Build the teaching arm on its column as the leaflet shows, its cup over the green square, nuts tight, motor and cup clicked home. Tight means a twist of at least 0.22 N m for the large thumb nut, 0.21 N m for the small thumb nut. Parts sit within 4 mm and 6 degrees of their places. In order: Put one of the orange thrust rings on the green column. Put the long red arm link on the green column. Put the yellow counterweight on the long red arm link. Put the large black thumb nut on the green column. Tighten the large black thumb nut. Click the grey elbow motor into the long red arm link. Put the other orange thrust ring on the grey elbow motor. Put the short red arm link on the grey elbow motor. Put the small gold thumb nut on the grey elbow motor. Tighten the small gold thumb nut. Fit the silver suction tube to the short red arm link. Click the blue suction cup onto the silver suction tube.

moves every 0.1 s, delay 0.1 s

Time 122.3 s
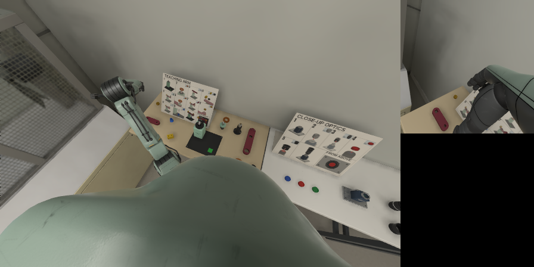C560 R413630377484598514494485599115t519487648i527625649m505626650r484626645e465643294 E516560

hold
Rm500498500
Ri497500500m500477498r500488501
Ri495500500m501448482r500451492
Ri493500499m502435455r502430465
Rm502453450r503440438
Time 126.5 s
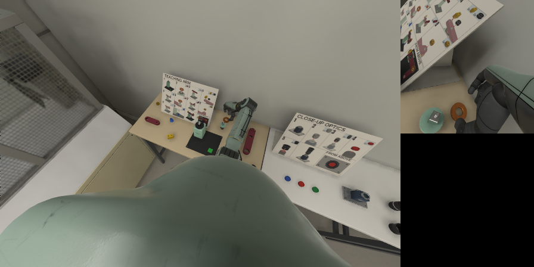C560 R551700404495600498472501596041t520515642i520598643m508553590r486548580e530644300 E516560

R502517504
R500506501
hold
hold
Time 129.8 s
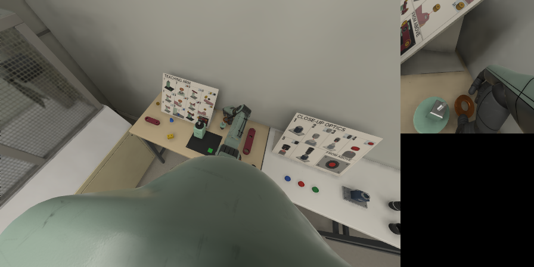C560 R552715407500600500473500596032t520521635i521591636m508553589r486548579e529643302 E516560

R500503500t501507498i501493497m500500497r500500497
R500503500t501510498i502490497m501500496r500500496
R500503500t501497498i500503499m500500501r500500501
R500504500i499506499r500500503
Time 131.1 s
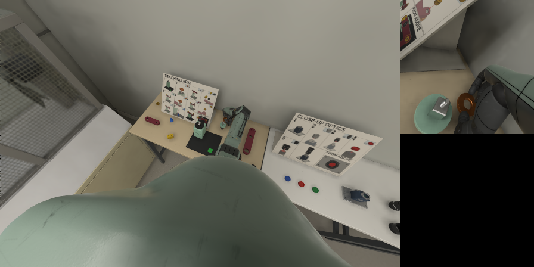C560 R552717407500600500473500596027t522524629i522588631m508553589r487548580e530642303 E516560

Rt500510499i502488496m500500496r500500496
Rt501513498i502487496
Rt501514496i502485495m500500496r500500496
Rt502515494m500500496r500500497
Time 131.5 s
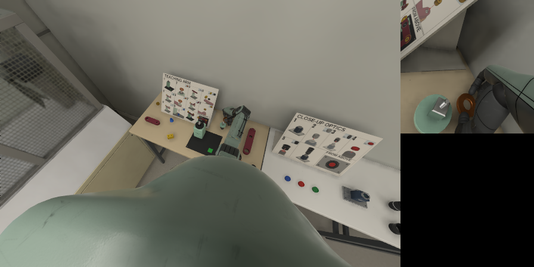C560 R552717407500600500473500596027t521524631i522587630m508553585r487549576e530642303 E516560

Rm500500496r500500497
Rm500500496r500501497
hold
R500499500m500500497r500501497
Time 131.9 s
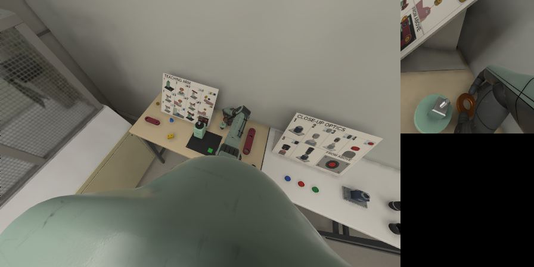C560 R552717407500600500473500596027t523524630i522587631m508553580r487549572e530642303 E516560

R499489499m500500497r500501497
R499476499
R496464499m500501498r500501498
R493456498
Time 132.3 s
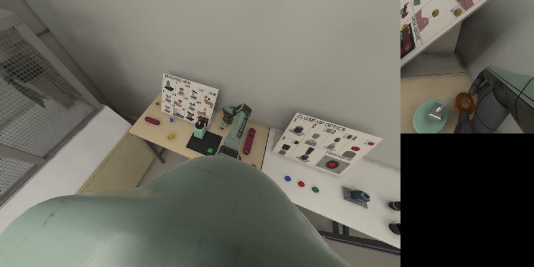C560 R552710406500600500473500596015t523531627i523579628m508553577r487550569e529644301 E516560

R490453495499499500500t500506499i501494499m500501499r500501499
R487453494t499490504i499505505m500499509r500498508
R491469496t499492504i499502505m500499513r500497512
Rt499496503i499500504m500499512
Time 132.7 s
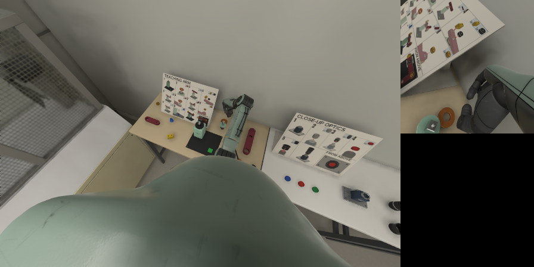C560 R547690405501600501472499596009t523535627i524574629m508553581r487549572e526646299 E516560

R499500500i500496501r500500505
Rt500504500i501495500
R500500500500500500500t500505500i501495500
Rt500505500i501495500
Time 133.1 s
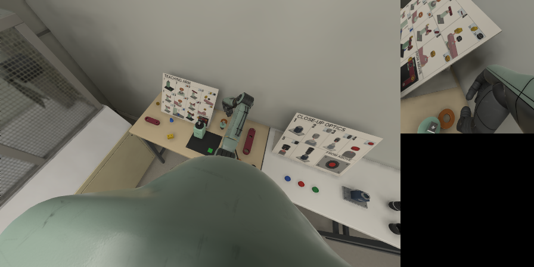C560 R547689404500600500472500596007t522535629i524571631m508552590r487548580e526646299 E516560

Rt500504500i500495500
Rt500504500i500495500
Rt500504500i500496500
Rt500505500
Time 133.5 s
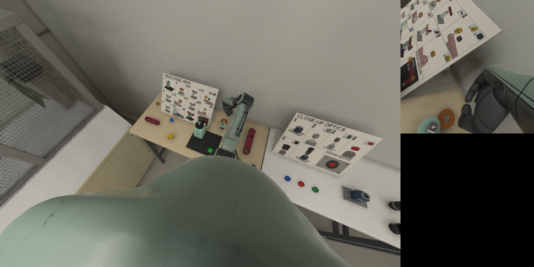C560 R547689404500600500472500596000t522540629i525565631m508552590r487548580e526646299 E516560

R500496500t500500499i499508500
R500488500t500495500i499512500
R500483500t500490501i498514499
R500483500t500489501i499512499
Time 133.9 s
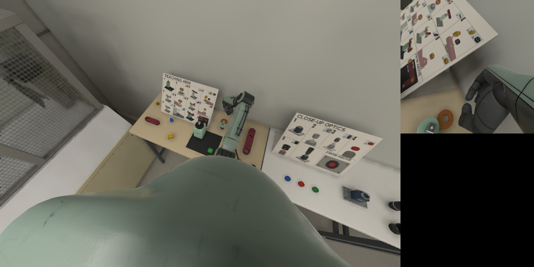C560 R547686404500600500472500596004t522540629i524573631m508552590r487548580e526646299 E516560

R500488500t500490501i498511500
Rt500490500i499511500
R500499500t499490502i498510503
hold
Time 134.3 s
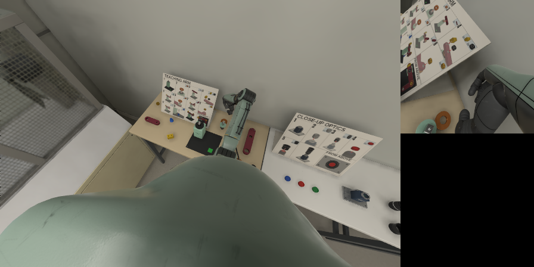C560 R547682404500600500472500596024t522527630i522587631m508552590r487548580e527645300 E516560

hold
R500501500
R500506500e500506500
R500513500e500514500
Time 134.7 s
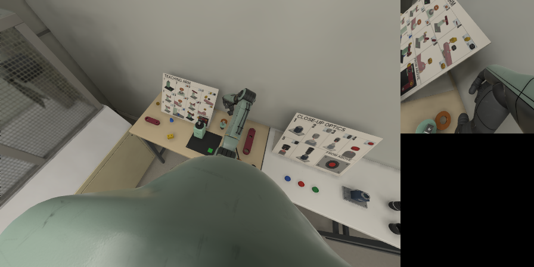C560 R547682404500600500472500596031t521521632i521591633m508552590r487548580e527645300 E516560

R500521500e500520500
R500525500e500522499
R500526500e500522499
R500522500e500521500
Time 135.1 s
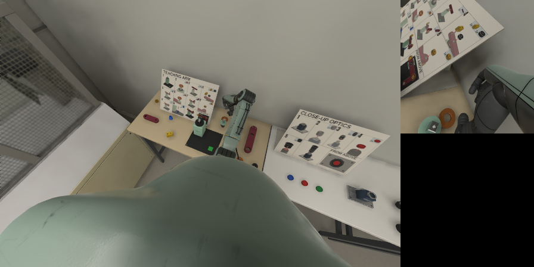C560 R547683404500600500472500596031t521521632i521591633m508552590r487548580e527644300 E516560

R500520500e500521500
R500520500e500521500
R500518500e500521500
R500513500e500519501
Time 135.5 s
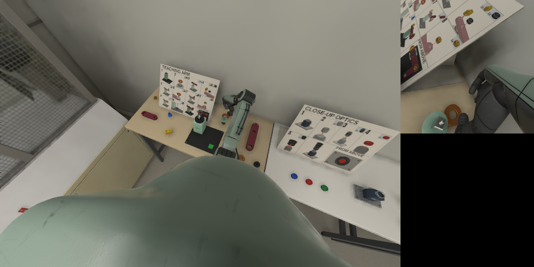C560 R547684404500600500472500596031t521521632i521591633m508552590r487548580e527644300 E516560

hold
hold
hold
hold
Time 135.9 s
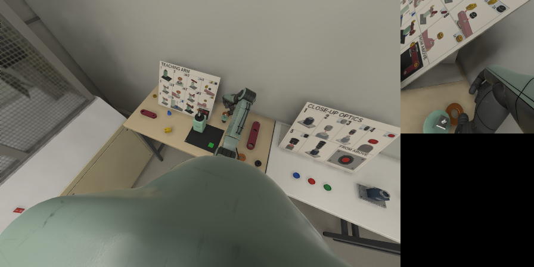C560 R547682404500600500472500596031t521521632i521592633m508552590r487548580e527645300 E516560

hold
R502501500499499504500
R504502500497497508500
R506502500496495511500
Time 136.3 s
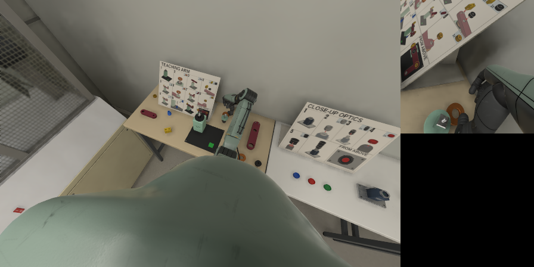C560 R547682404496600499471500596031t521521632i521592633m508552590r487548580e528644301 E516560

R507503500495495514500
R508503501495495515500
R507502501495495514500
R506502501495495513500
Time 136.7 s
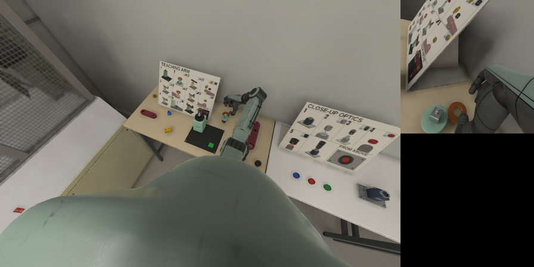C560 R549683404476597490463500593031t521521632i521592633m508552590r487548580e536636307 E516560

R505502500495496511500
R505502500496497509500
R504502501497497508500
R503500500498498505500
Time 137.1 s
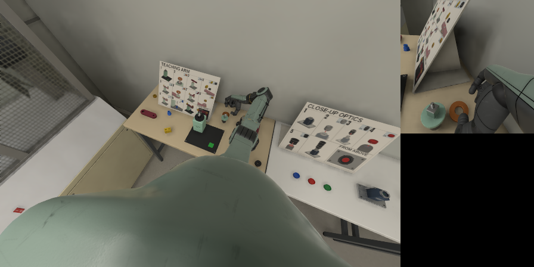C560 R551684404462591482457500590031t521521632i521592633m508552590r487549580e545624315 E516560

hold
hold
hold
R493510498
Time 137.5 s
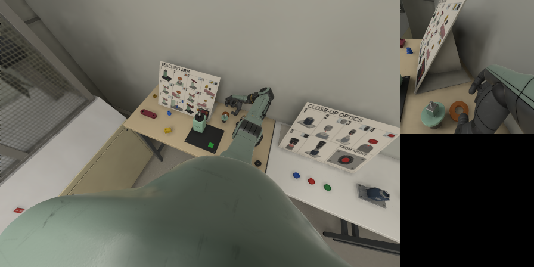C560 R551684404459589480456500590031t521521632i521592633m508552590r487549580e548618318 E516560

R487519495
R488521495
R494517498
R497513499
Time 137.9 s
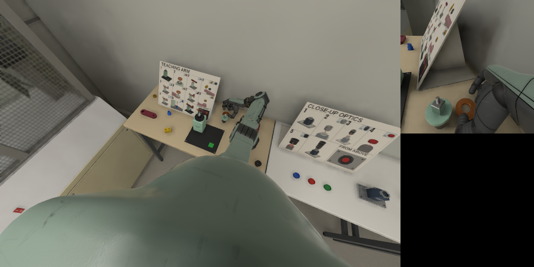C560 R547691402459589480456500590031t521521632i521592633m508552590r487549580e545623316 E516560

R500509500
R500506500
R500504500
hold
